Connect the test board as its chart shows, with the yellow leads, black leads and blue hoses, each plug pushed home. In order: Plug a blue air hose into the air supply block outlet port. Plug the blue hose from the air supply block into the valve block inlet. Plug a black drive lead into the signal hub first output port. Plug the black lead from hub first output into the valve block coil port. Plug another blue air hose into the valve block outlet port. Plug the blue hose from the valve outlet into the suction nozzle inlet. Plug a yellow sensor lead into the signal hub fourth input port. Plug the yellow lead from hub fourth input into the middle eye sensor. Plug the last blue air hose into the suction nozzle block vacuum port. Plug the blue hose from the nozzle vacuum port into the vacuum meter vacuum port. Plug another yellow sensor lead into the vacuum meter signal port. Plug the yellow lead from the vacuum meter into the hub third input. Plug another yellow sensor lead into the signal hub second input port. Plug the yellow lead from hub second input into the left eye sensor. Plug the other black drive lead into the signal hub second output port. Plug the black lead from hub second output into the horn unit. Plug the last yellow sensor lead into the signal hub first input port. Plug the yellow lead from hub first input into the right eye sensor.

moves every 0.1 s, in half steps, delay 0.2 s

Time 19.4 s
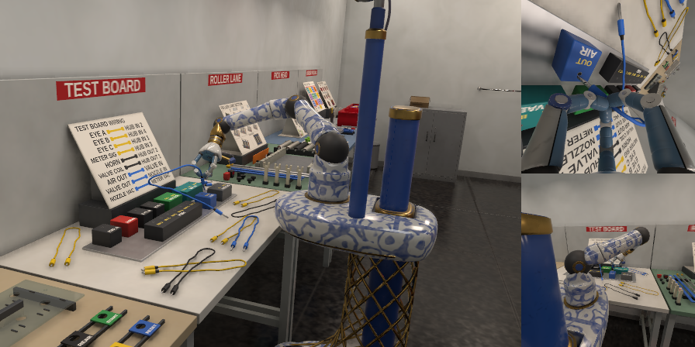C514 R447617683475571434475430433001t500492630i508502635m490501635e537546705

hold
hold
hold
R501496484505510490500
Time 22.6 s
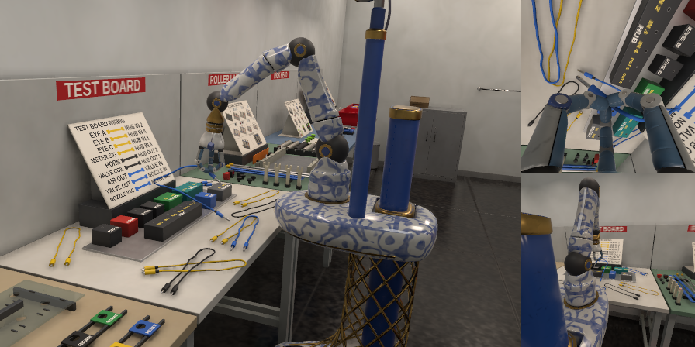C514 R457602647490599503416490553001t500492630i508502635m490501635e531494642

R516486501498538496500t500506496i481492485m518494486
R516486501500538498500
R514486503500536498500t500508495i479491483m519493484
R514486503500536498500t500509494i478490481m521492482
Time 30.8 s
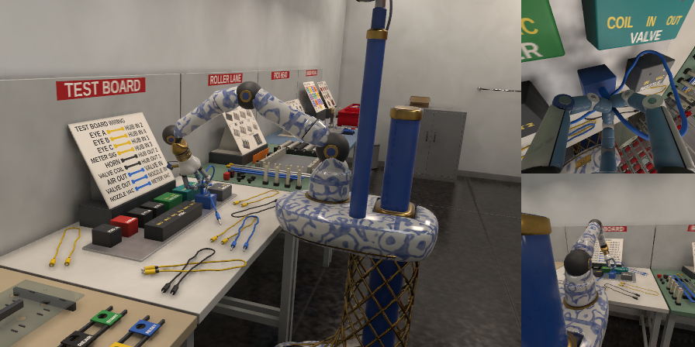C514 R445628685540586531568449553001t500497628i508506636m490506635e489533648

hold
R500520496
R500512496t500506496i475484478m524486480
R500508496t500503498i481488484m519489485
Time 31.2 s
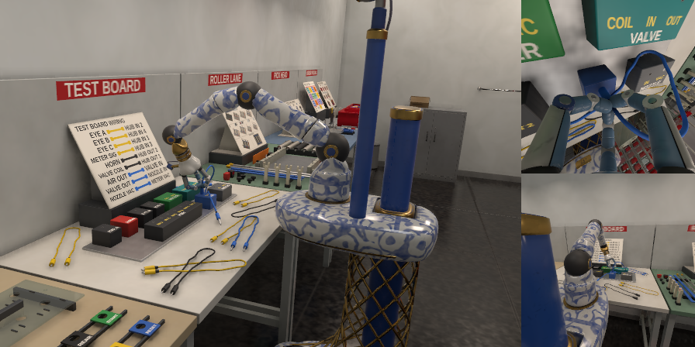C514 R445628685540586531568449553000t500497628i508506636m490506635e489533648

R500508496t500498502i491494492m510495493
R498508496t500489504i504502496m498502497
Rt500484504i509505496m493505497
Rt500487502i510505496m492506497
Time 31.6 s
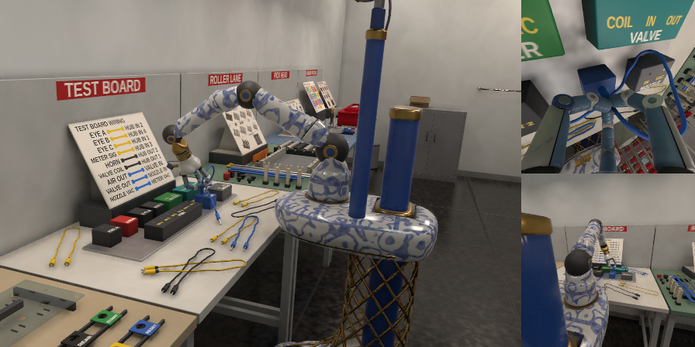C514 R445628684540586531568450553003t500494630i509505635m490505635e489532648

Rm493504499
Ri503501501m497501501
Rt500497500i501501501m498501501
R500492500t500495500i503502501m496502500
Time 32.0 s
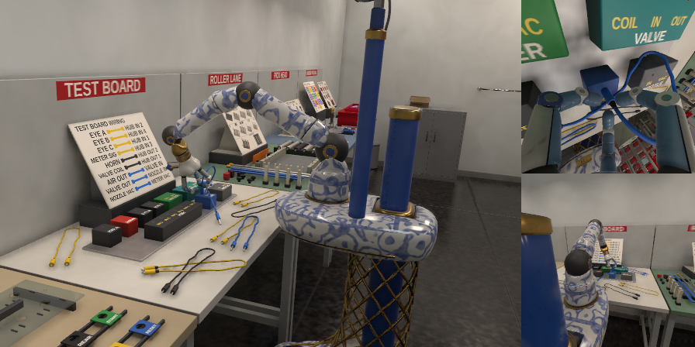C514 R445629684540587530568450553024t500481632i518510631m483510632e489533648

R498482498m497502500
R492466493
R489450489t500498500m498501500
R485438487t500493500i506504500m494504500
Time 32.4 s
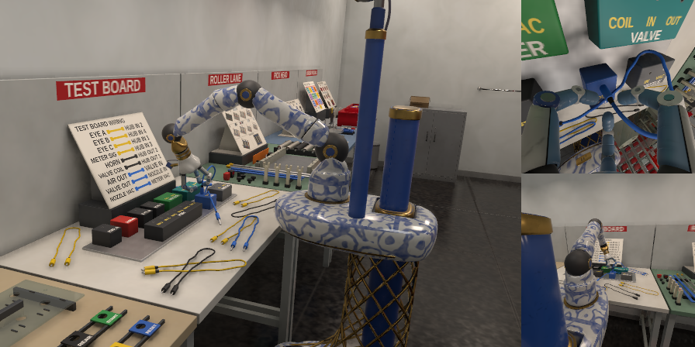C514 R444624683539587530568450553031t500477632i521512632m480512632e490531647

R481428487t500498500i502501500m498501500
R479426484t500493500i506504500m494503500
R481430485498498500500t500499500i501501500m499501500
R491444481492492499500t500494503i506503504m494504504e512484503
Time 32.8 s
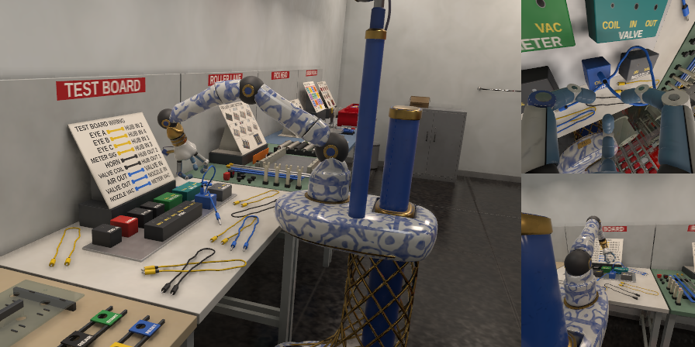C514 R440611681539587530568450553039t500472632i524514632m476514632e491528645

R504462478486486499500i504502502m496502502
R514478477480482500500t500493506i508504508m492505508
R520490475476478500500t500495506i503502502m497501502
R524496478476474500500t500493507i506504508m494504508
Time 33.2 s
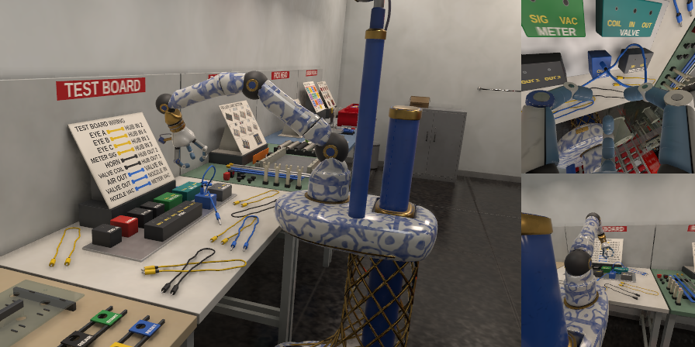C514 R440600675536590525563457565053t500466636i530517636m470517636e495522645

R526498478476472502500t500498503i500500501m500500501
R526496476474472504500t500498502i502501503m498501503
R526494476474474504500t500501499i499500500m500500499
R524494478476474504500
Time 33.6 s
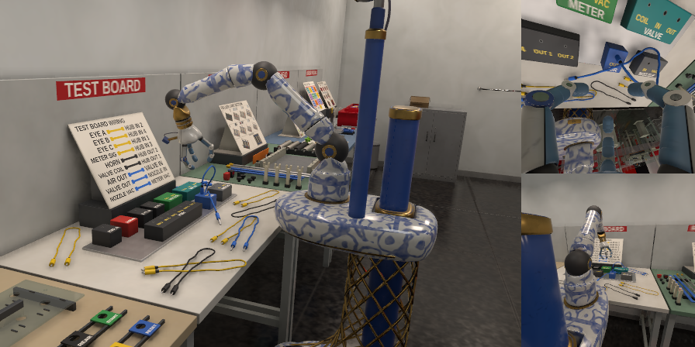C514 R445599669530594515547471583062t500461642i534519641m466519641e503513647

R524494476478472504500t500501497i499499498m501499498
R524496476477472506500i499499498
R524500478477472508500t500502498i498499497m503498497
R523516482477472508500t500503500i497499500m503498500
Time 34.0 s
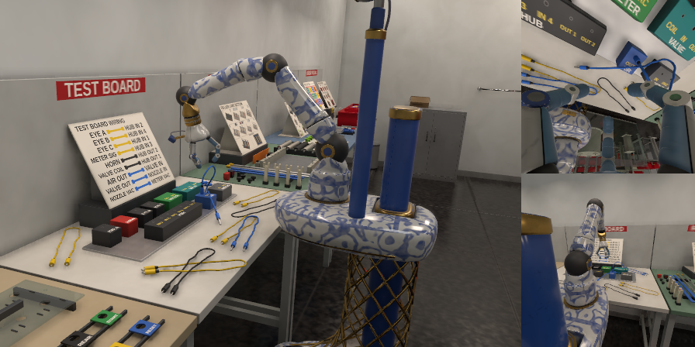C514 R450598663524597504528489595060t500462640i533519640m467519640e511507649

R523532484477472508500t500507499i491495498m509495498
R523546486479472510500t500501498i496498495m503498495
R523554490479472510500t500502495i498499494
R523556492479470512500t500500495i501500495m500501495e511506537
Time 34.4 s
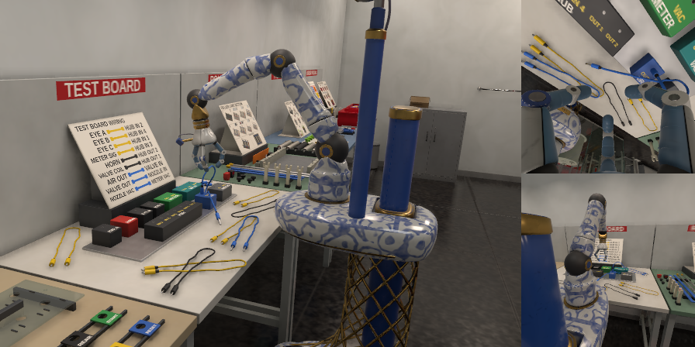C514 R456605658517598493506506600047t500467638i527516638m473515637e517504653

R521558492481472513500t500504496i499499498m502499498
R523556492483474513500t500502498i497498499m503498499
R521550492485474513500t500502499i496498500m505497500
R514538495487480511500t500502500i496498500
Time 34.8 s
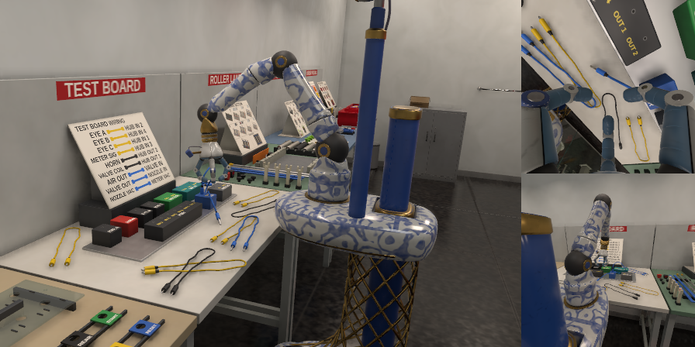C514 R460617656511598482483520597045t500469633i526515633m474515633e518506660

R508524497491488507500t500503500
R504510498
Rt500504500
R500500500t500503499i497498498m503498498
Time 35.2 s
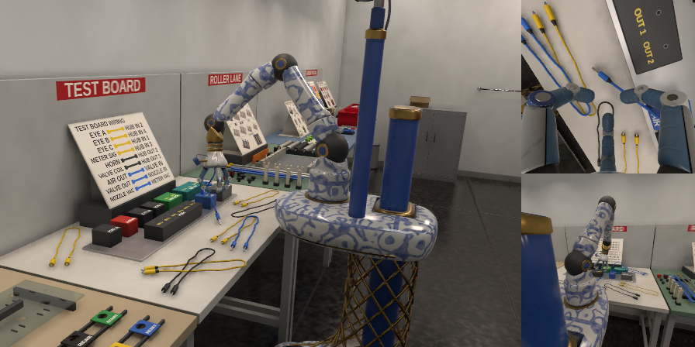C514 R463623655507597477472524593038t500472633i523513633m478513633e519508664

Rt500502500i500499500m499500500
Rm499500500
Ri501501501
R504506498498496506500i499500500m501500500
R508518495493488517500t500504498i494497497m506497497
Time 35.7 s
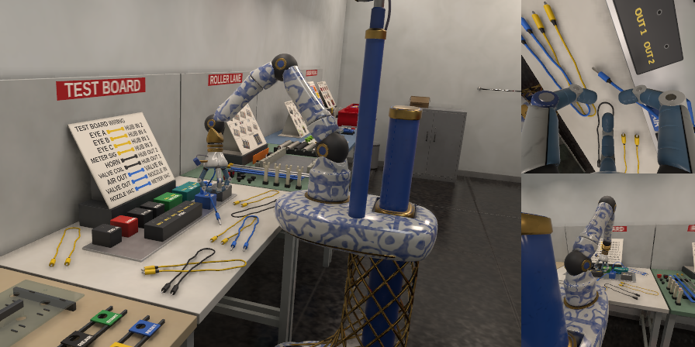C514 R463623655507597477472524593035t500474633i522512633m478512632e519508664

R511524491490484525500t500502500i498499500m502499500
R513524491490482527500t500505500i497498500m504498500
R513526489490482525500i497498502m503499502
R511528489490484525500t500504501i496498501m503498501
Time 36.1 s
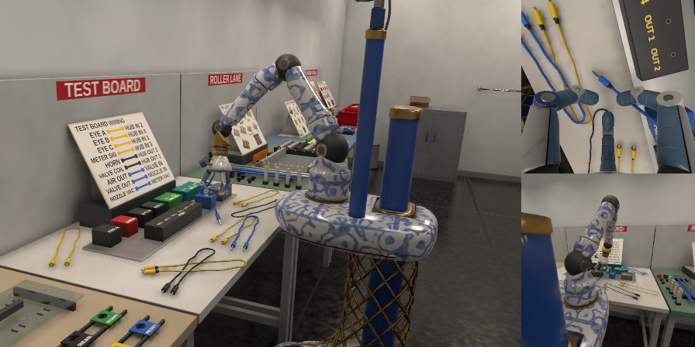C514 R465628653495596471458524587029t500477632i519511632m481511632e524508670

R507532490492486523500t500503500i496498500m504498500
R500538494497490516500t500504500m503498500
R496540496497496508500t500500499i501500500m499500500
R494534496t500499500
